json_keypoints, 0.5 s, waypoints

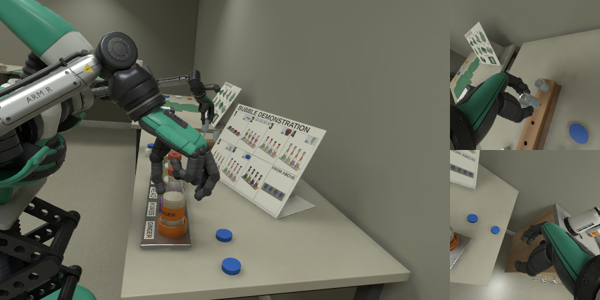R 442 -398 1019, 0 0 -100, 98 -21 0, 47, tips 15 15 124, 24 78 125, 6 78 125, -10 40 66, -21 39 59. L 651 485 940, 0 0 -100, -66 -75 0, 26, tips 15 -26 124, 24 -67 126, 7 -67 125, -10 -41 57, -22 -41 52. Base. Camera 385 -835 1231, 26 92 -30, 96 -24 12
{"right": {"points": [441.4, -398.5, 1138.9, 408.7, -391.5, 1018.8, 474.7, -405.4, 1018.9], "thumb": [14.8, 15.4, 124.1], "index": [24.3, 77.8, 125.3], "middle": [6.0, 77.9, 124.7], "ring": [-9.7, 40.3, 66.3], "little": [-21.0, 39.2, 59.4]}, "left": {"points": [650.3, 485.4, 1059.7, 635.4, 467.7, 939.7, 665.9, 502.6, 939.7], "thumb": [15.1, -25.8, 124.4], "index": [24.2, -66.7, 125.6], "middle": [6.7, -67.5, 125.3], "ring": [-9.7, -41.3, 57.0], "little": [-21.5, -40.6, 51.5]}, "base": [0.0, 0.0, 0.000]}

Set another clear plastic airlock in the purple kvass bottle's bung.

{"right": {"points": [441.3, -399.1, 1138.7, 408.4, -392.0, 1018.6, 474.7, -406.0, 1018.7], "thumb": [15.0, 14.7, 124.1], "index": [24.2, 78.6, 125.3], "middle": [5.9, 78.6, 124.7], "ring": [-9.8, 39.8, 65.9], "little": [-21.2, 39.3, 58.8]}, "left": {"points": [638.2, 370.1, 1099.4, 625.5, 360.3, 979.5, 650.2, 379.6, 979.4], "thumb": [17.1, -43.8, 119.4], "index": [22.2, -56.2, 122.6], "middle": [5.7, -59.0, 122.3], "ring": [-10.3, -43.0, 55.3], "little": [-21.2, -40.7, 51.4]}}
